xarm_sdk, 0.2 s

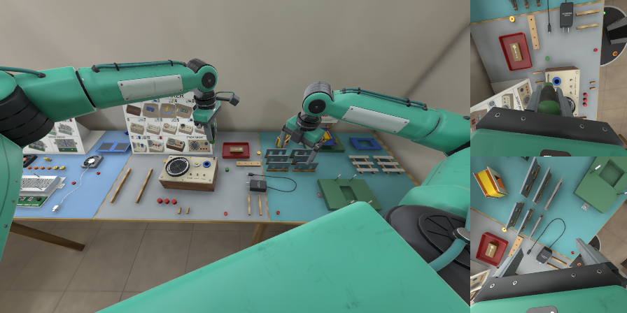R 424 -373 185, 0 0 -100, -94 -34 0, 110. L 578 -101 224, -2 -2 -100, -77 64 0, 29. Base. Head -20 49. Camera 128 -29 610, 62 -23 -75, -34 -94 0
right.set_servo_cartesian([424.3, -373.2, 184.7, -179.7, 0.1, -70.1])
right.set_gripper_position(850)
left.set_servo_cartesian([578.0, -101.0, 224.1, 179.8, -1.5, -129.5])
left.set_gripper_position(222)
base.move(0.0, 0.0, 0.0)
head.move(-20.1, 48.7)

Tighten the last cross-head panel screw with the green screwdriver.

right.set_servo_cartesian([424.5, -373.3, 184.6, -179.7, 0.1, -70.1])
left.set_servo_cartesian([576.6, -99.4, 221.1, 180.0, -2.0, -157.1])
left.set_gripper_position(0)
base.move(0.1, 0.0, 0.0)
head.move(-20.2, 48.7)
